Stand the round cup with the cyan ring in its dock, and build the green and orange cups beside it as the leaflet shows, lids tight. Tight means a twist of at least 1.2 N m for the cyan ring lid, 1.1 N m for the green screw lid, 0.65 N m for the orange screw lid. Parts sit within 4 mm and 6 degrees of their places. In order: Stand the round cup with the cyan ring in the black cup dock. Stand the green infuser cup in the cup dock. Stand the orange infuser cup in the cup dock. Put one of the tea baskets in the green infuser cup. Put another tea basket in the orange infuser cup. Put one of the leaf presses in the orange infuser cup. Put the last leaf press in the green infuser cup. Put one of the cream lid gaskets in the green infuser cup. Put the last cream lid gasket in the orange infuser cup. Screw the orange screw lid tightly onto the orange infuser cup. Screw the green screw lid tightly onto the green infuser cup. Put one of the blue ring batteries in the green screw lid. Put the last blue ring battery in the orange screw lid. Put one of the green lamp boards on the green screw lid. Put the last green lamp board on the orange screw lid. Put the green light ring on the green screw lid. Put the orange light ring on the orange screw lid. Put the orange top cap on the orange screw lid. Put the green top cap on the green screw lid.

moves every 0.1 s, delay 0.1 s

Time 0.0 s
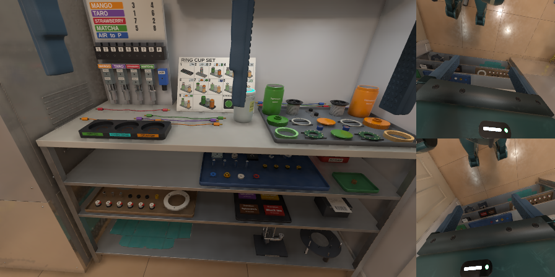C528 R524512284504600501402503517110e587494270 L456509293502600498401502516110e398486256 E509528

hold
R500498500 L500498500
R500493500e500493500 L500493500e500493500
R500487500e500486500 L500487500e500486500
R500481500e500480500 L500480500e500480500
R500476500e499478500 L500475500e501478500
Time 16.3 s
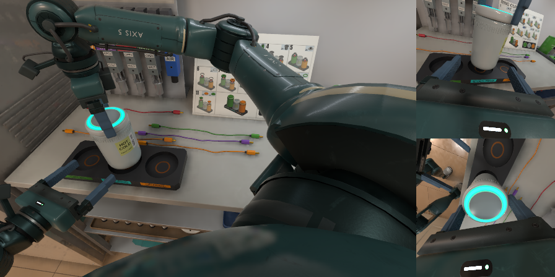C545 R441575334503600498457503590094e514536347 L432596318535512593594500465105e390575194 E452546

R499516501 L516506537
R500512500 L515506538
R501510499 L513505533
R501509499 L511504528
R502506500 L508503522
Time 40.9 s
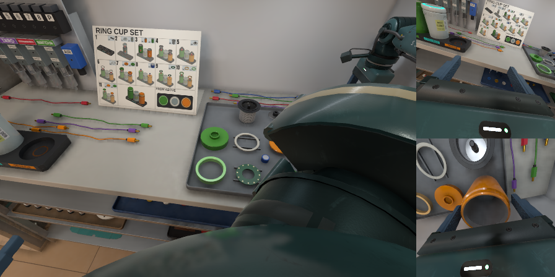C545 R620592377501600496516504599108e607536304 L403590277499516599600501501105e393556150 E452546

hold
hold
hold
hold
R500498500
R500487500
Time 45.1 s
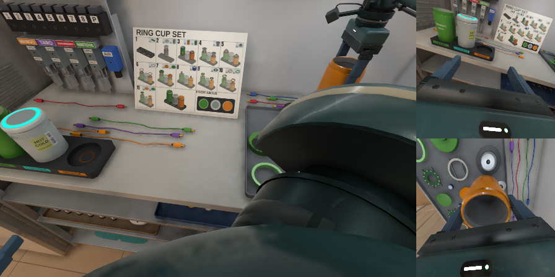C545 R592566372501600496516503599093e607525301 L403589277499516599600501501105e393556150 E452546

R434504487e497505510
R433504488e494507517
R433504490e491507522
R433504491
R434504490
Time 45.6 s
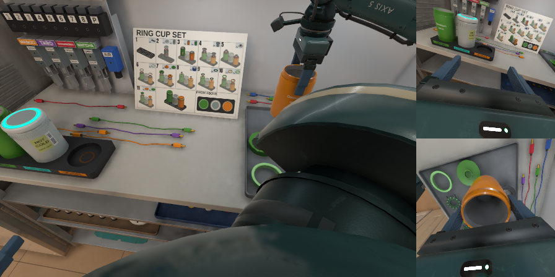C545 R554569366501600496516504599093e603527310 L403590277499516599600501501105e393556150 E452546

R434504489
R434504487
R433504487
R433504487
R432504488
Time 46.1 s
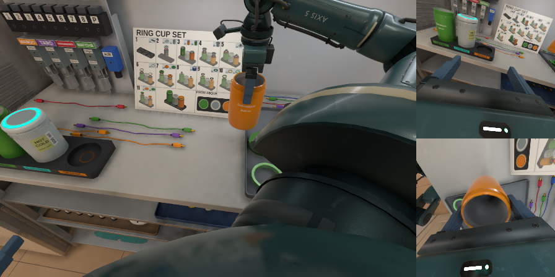C545 R520571360501600496516504599093e587535331 L403589277499516599600501501105e393556150 E452546

R433504488e447521538
R433504488e442517533
R433503488e437513528
R433503487e438507522
R433502487e440496516
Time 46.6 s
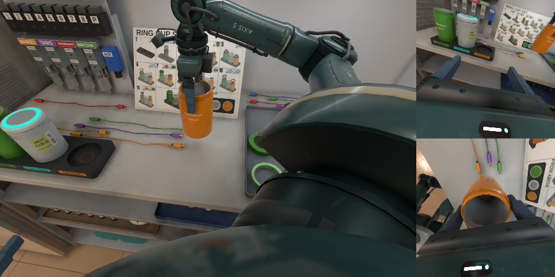C545 R488573355501600496516504599093e563543345 L403589277499516599600501501105e393556150 E452546

R435502487e442488511
R436502487e441488506
R436502487e441488501
R435502488500499501500e439490495
R435505489e439495490
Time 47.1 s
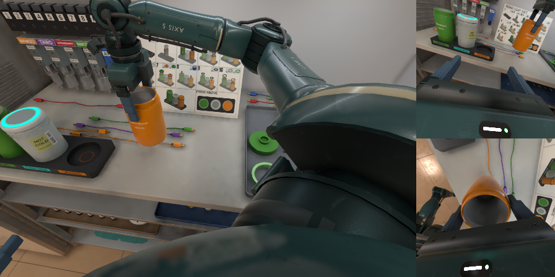C545 R454575348501600496516504599093e531539350 L403589277499516599600501501105e393556150 E452546

R435509489e439500485
R435510489e438499478
R436510489
R443509490
R452507492
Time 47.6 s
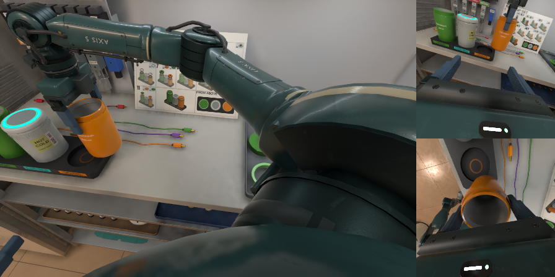C545 R420580342501600496516504599093e499538341 L403590277499516599600501501105e393556150 E452546

R466505496
R478503498
R489501500
hold
hold
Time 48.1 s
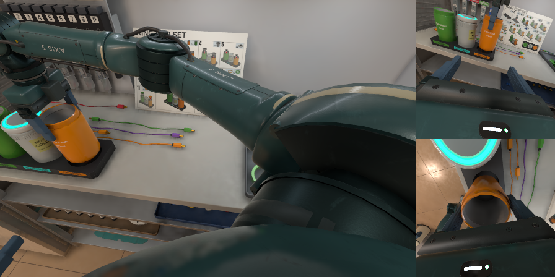C545 R407582340501600496516504599093e482537329 L403590277499516599600501501105e393556150 E452546

hold
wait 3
R501507501
R501513502
R501515502
R500511501
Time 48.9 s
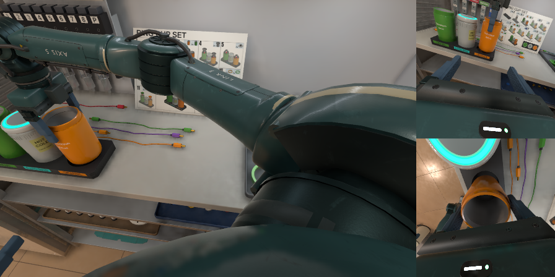C545 R407586341500600496515504599093e482539329 L403590277499516599600501501105e393556150 E452546

R502512500500500499500
R503514500
R504513501
hold
R503504500
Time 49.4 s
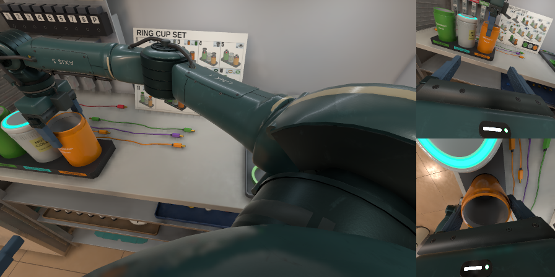C545 R406589341499600496515504599093e483541329 L403590277499516599600501501105e393556150 E452546

hold
R503505500500500498514
R503505500500500498509
hold
hold
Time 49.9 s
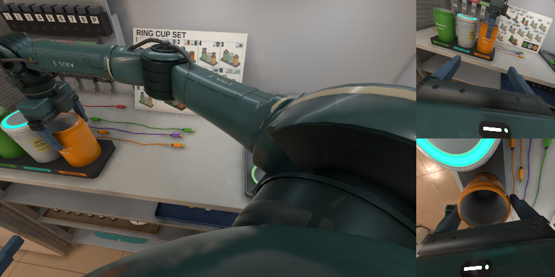C545 R407591341500600496515504599102e482541329 L403590277499516599600501501105e393556150 E452546

R500497500
R500487500
R501475499
R502468500
R505470501
